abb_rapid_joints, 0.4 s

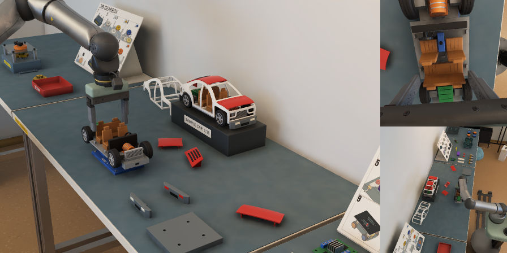R joints -28 62 -85 111 66 76 11, 460 -210 103, 0 1 -100, -100 0 0, 85. Torso joints 524. Base. Camera -82 -1468 671, 50 77 -39, 84 -54 0
MoveAbsJ [-28.4,62.4,-84.9,111.3,65.6,76.4,11.3], vmax, fine, tool0;
g_MoveTo 85.4;
Set_torso [523.9];
Set_base [0.0,0.0,0.0];

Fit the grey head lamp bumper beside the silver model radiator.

MoveAbsJ [-22.5,58.5,-85.3,106.9,60.6,77.7,-2.5], vmax, fine, tool0;
g_MoveTo 110.0;
